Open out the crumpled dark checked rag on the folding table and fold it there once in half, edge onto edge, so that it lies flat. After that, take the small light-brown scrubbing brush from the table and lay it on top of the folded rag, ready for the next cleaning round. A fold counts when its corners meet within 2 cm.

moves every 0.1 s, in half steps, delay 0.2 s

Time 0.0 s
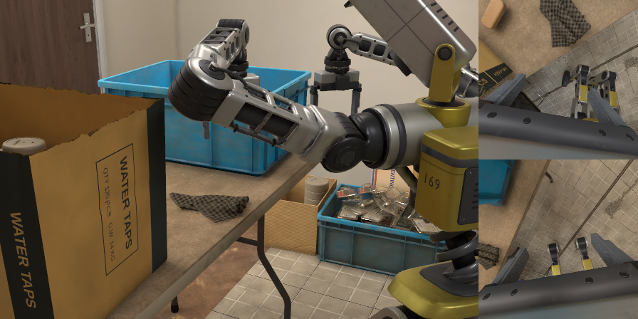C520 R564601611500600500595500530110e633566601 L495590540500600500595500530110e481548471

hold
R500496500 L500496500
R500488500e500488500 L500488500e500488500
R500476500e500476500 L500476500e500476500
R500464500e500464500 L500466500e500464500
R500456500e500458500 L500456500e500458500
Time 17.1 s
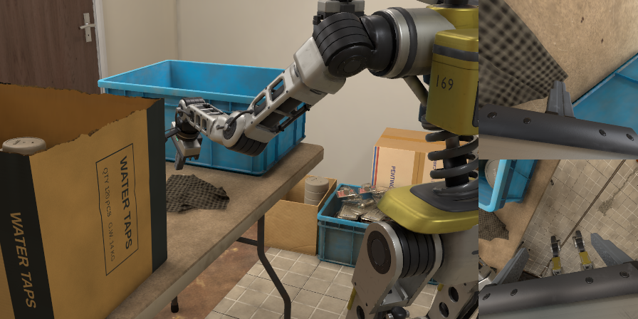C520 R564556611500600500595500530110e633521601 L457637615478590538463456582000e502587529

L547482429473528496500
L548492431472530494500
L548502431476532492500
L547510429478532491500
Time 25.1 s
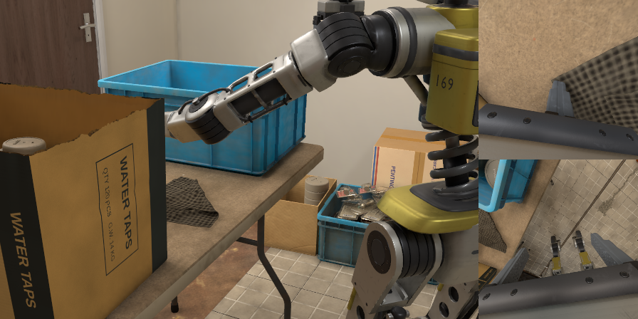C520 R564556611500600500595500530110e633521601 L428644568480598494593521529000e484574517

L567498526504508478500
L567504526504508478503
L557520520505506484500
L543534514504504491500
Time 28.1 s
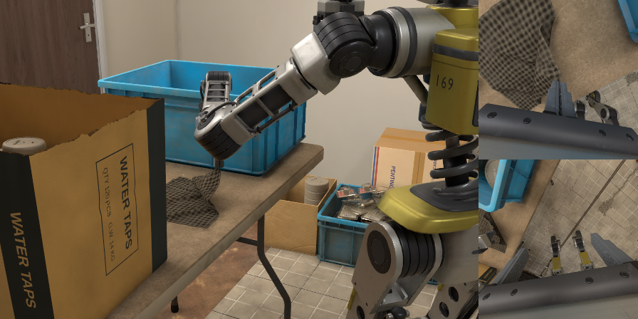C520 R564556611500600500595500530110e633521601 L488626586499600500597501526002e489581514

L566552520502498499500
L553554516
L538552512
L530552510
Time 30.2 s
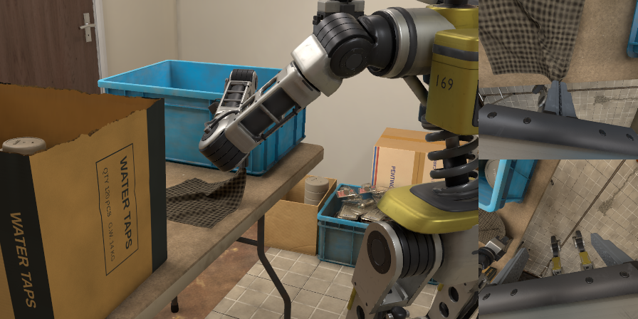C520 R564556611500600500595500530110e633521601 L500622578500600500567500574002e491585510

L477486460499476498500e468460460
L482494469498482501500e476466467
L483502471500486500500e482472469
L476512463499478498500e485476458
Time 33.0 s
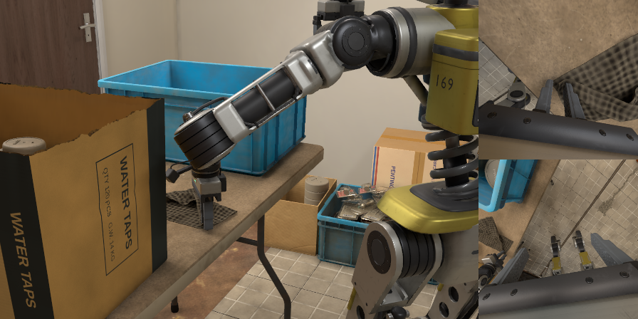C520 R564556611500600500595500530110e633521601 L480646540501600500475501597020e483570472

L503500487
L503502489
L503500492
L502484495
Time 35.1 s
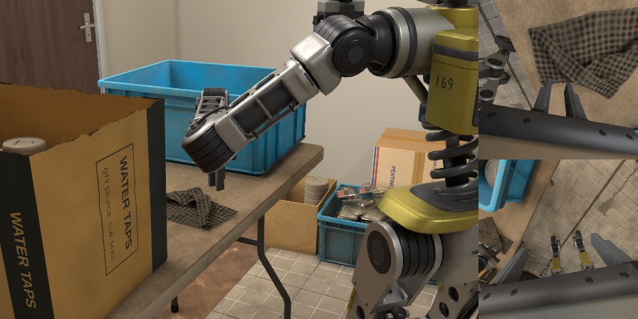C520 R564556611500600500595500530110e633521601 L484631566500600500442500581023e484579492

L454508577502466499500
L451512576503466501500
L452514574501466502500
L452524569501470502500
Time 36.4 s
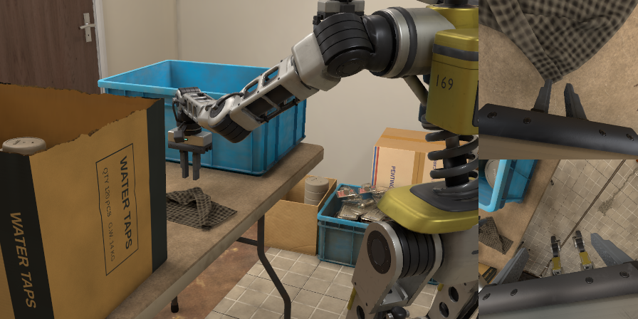C520 R564556611500600500595500530110e633521601 L466638598499600500411499546023e495578532

L495536503500508500500
L495534503500506500500
L496526500500504500500
L499516498500502500490
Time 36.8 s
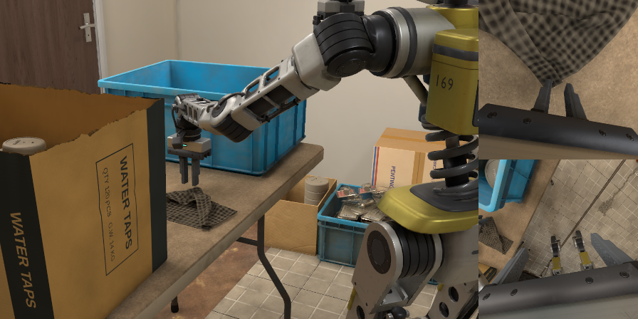C520 R564556611500600500595500530110e633521601 L465643598499600500413500549023e496578534

L502506499
L504506495500500500491
L506506495
L507506492500500500495
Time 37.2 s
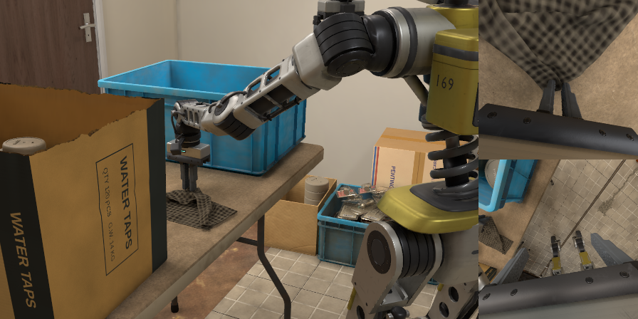C520 R564556611500600500595500530110e633521601 L465647598499600500414500550013e497577535

L509506491
L508506494
L506506495
hold
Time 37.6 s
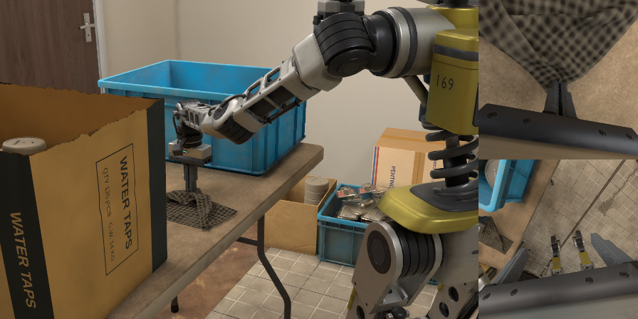C520 R564556611500600500595500530110e633521601 L466647597499600501414499551003e497579533

hold
hold
L495474494501492502500
L490442489504486503500e473498464
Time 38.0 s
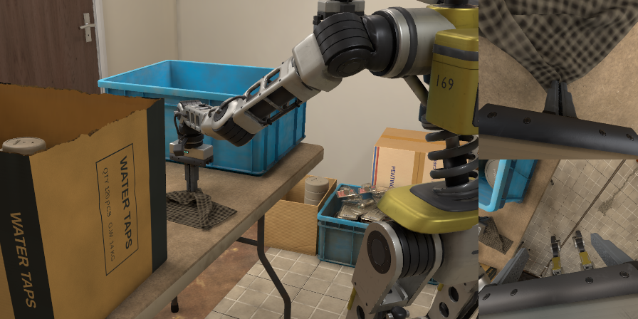C520 R564556611500600500595500530110e633521601 L467647597499600501414499551003e497580532

L483428484506484504500
L480434479505484502500
L476440474504482500500
L471442470505482502500
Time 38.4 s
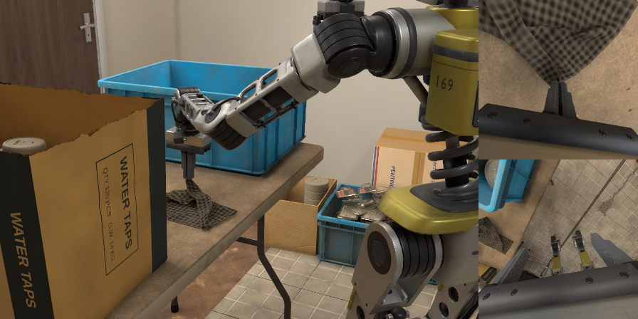C520 R564556611500600500595500530110e633521601 L464635594497600504410495542003e492580526

L468446467505482502500
L465450466505482502500
L460462466504482503500
L461472468504484503500
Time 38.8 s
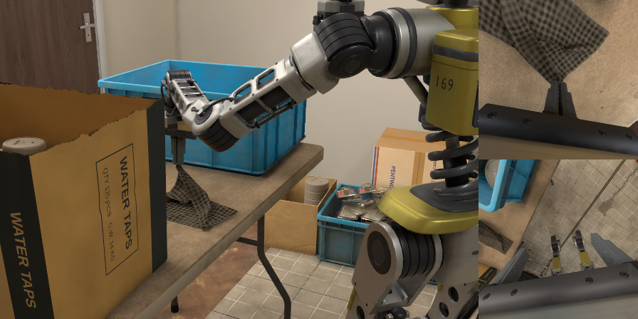C520 R564556611500600500595500530110e633521601 L458623588495600507405493530003e487578518

L469484475503488501500
L476494483503492501500
L475506486503492501500
L468514481504488503500
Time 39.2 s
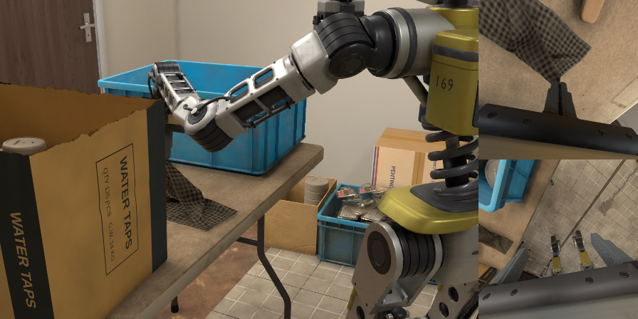C520 R564556611500600500595500530110e633521601 L451618582493599509402491519003e484576512

L460528478504484503500
L454540476506482504500
L453548479506482504500
L457552482506482504500e501502493
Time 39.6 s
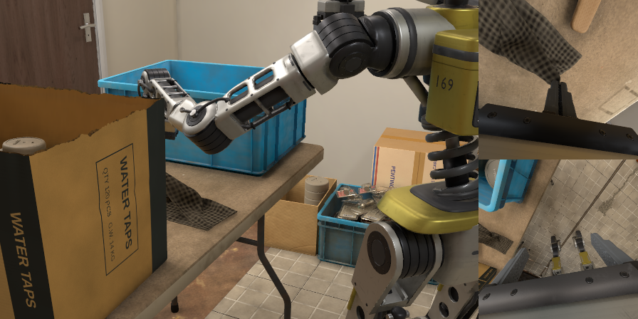C520 R564556611500600500595500530110e633521601 L443622578491599511401490510003e483576509

L461558486506482504500
L466556486506484504500
L480536492503490501500
L492512497
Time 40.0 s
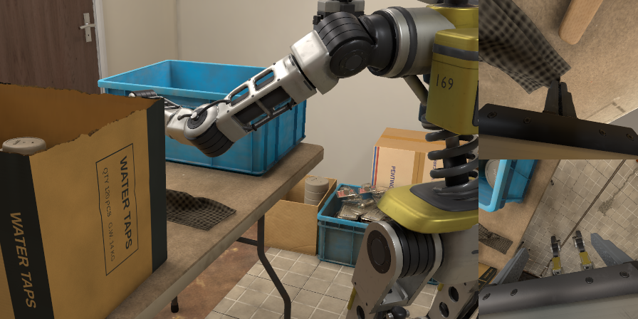C520 R564556611500600500595500530110e633521601 L434634574487598514401487496003e484577508

hold
hold
hold
L495510498500498500500
L490522498501494502500
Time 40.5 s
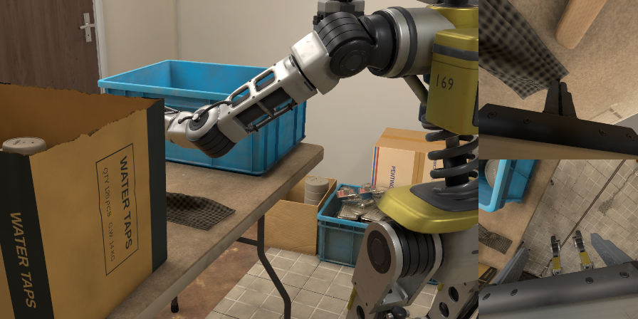C520 R564556611500600500595500530110e633521601 L433637573486598514401487493003e485578509

L489528497503492501500
L489526497502492499500
L489526497502492499500
L489524497501494502515
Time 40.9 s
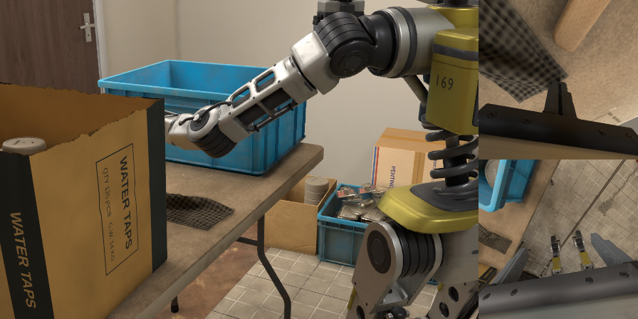C520 R564556611500600500595500530110e633521601 L431641573485598515401487489003e486579510

L492516497501496502513
L493504499500498500513
L490500498
L488500499
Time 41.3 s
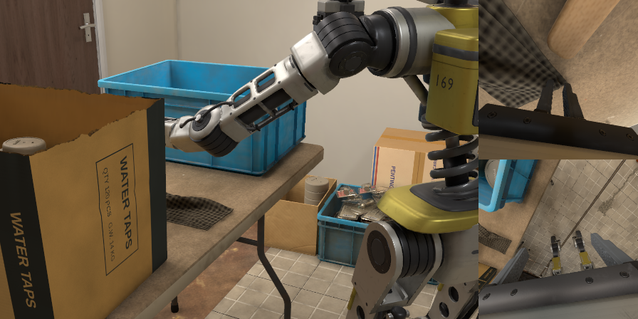C520 R564556611500600500595500530110e633521601 L429645572485598515402487485016e486579512

L487500497
L487500497
L488500499
L493498499
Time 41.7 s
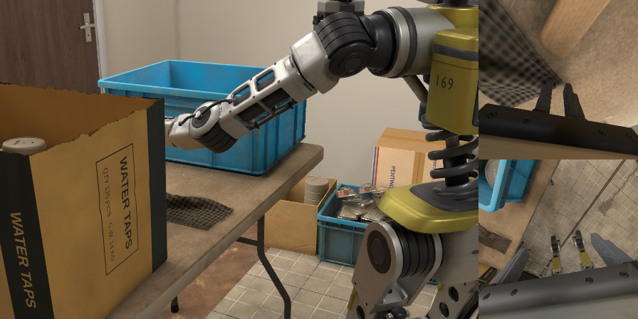C520 R564556611500600500595500530110e633521601 L427645572485598515402487485020e486577515

L497468499
L501436502
L512422505
L519428506
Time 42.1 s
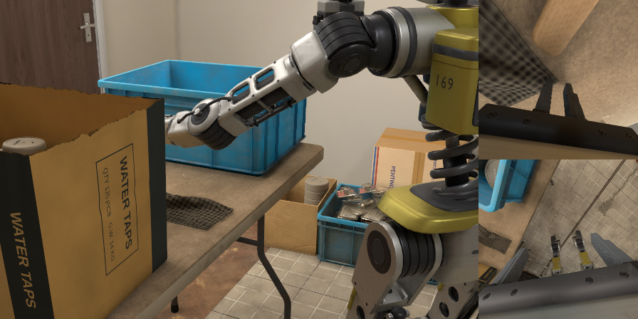C520 R564556611500600500595500530110e633521601 L425643571485598515402487485020e485576515

L514456506
L505484502
hold
hold
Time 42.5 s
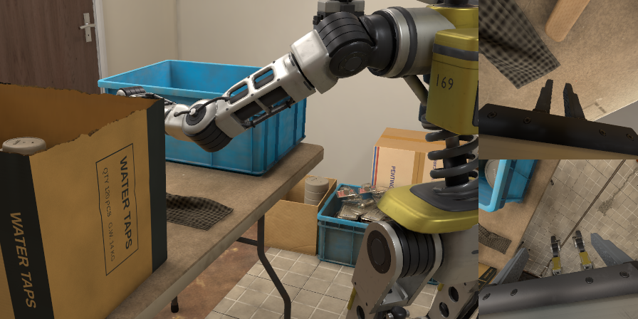C520 R564556611500600500595500530110e633521601 L428629573484598515402487485020e483575510

L511506512497516504497
L522512525496530506493
L527514531496536509500
L526514529496536509497
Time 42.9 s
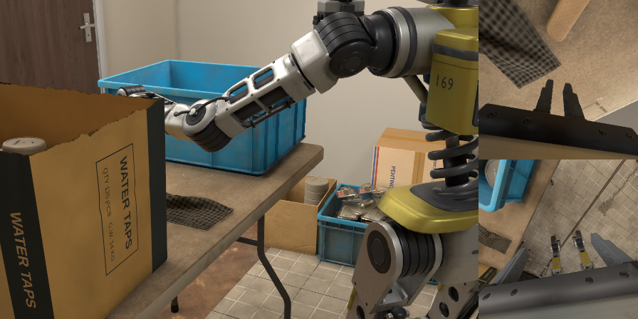C520 R564556611500600500595500530110e633521601 L429629573484598514402486489017e483575510

L525516528495536507500
L526516529495536507500
L526516529495536507500e502500508
L525516528495536507497
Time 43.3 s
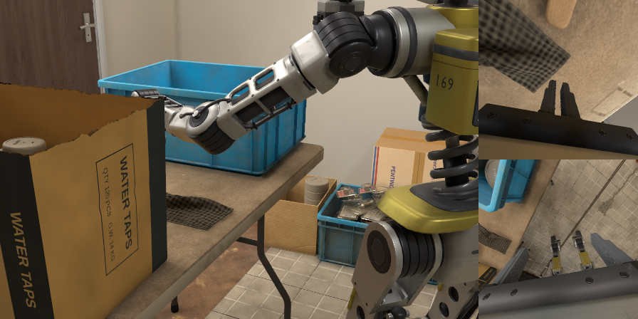C520 R564556611500600500595500530110e633521601 L434632580482597515403480516010e485577512

L525516528496536506500
L528516528496534506495
L526516529495534507500
L525520528495534507500
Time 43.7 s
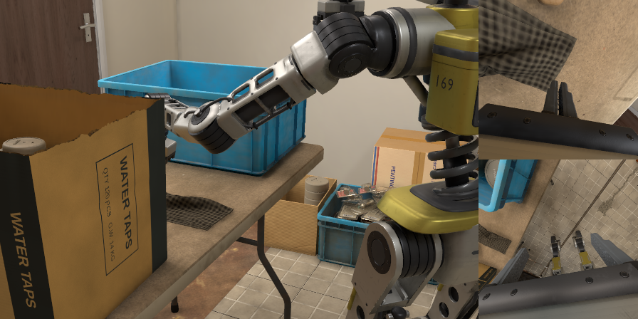C520 R564556611500600500595500530110e633521601 L440636586482597517412476542004e486578514

L521534523496530506500
L519546520497524504500
L511538512
L505524504498504501500
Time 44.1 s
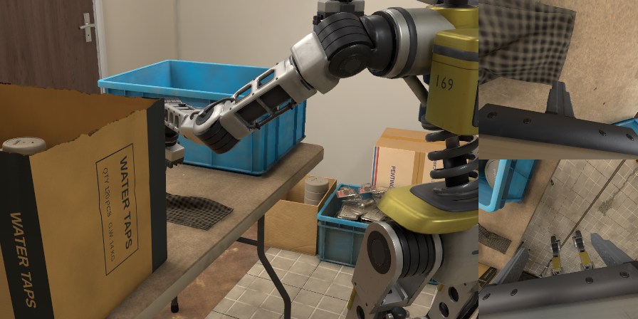C520 R564556611500600500595500530110e633521601 L445641592481597518426474562000e488579518

hold
L498504501
L492504506
L486504512
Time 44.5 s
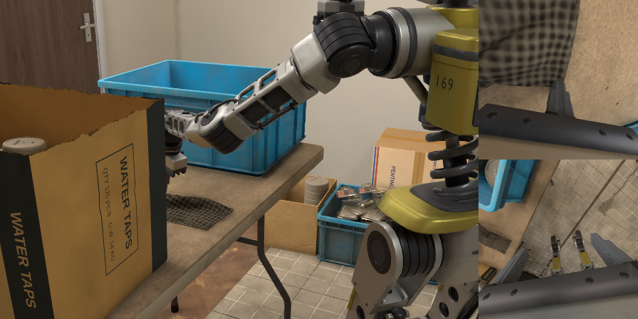C520 R564556611500600500595500530110e633521601 L446646593481597518430474567000e490580521

L482502514
L480502514
L480504514
L484502513
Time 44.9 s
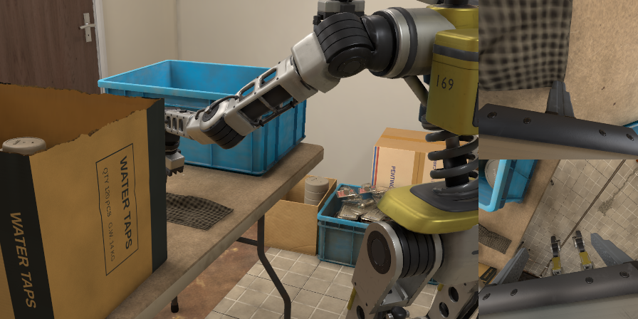C520 R564556611500600500595500530110e633521601 L444646595481597518430474567000e491578525

L490502507
hold
hold
hold
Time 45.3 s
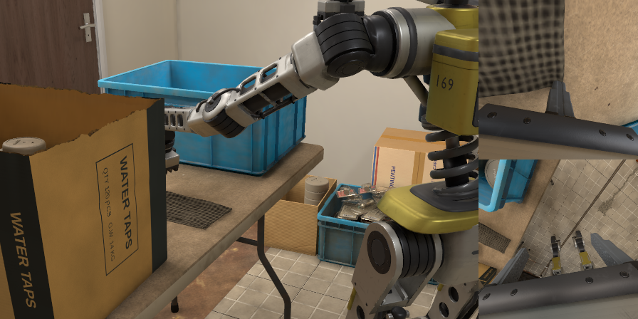C520 R564556611500600500595500530110e633521601 L441646598481597518430474567000e492575532

L503472496498494501500
L503442489496488500514
L501436475490482498512
L500450460485476497518
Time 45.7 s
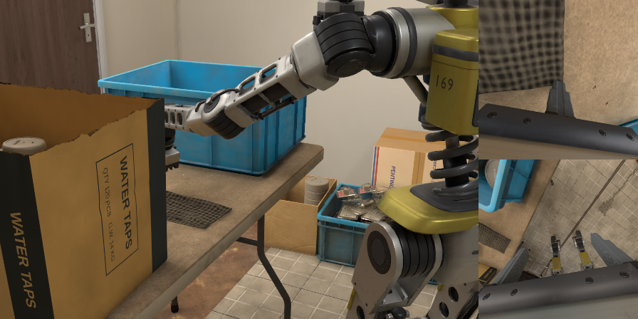C520 R564556611500600500595500530110e633521601 L441642597480597516429475565000e491575530

L497458450482474496500
L494462445479474495518
L496464444478474496500
L497468445478474496510
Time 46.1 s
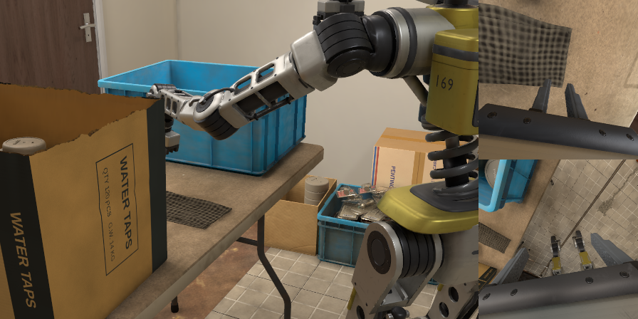C520 R564556611500600500595500530110e633521601 L441632588481598502418483555039e488574525

L497476445479474497500
L496482444477476498510
L499486445475478499500
L499488445473476500509
